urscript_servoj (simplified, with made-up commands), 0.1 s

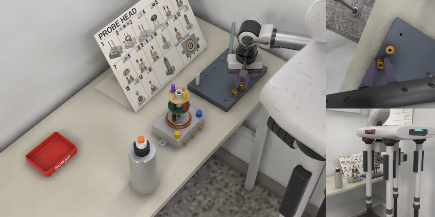R joints 98 88 -94 127 -94 88 -108, 556 -218 50, 0 0 -100, 69 73 0, 17. Torso joints 687. Base. Camera -97 766 1258, 48 -45 -76, -70 -72 -1
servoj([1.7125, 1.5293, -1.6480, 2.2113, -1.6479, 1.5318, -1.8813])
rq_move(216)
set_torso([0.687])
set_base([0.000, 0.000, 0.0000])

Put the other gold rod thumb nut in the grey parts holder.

servoj([1.7128, 1.5268, -1.6535, 2.2107, -1.6534, 1.5288, -1.8818])
rq_move(181)
